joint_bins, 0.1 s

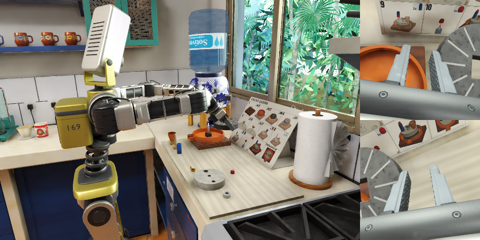R joints 95 4 -99 66 -122 76 83, 631 -12 175, 62 -15 -77, -24 -97 -1, 29. L joints 89 33 -90 73 -109 53 31, 673 161 173, 61 -18 -77, -27 -96 1, 28. Torso joints 490. Base. Camera 21 -994 531, 32 91 -27, 94 -34 -4

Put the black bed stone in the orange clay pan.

128 128 128 128 128 128 128 71 128 128 128 128 128 128 128 69 128 128 128 130
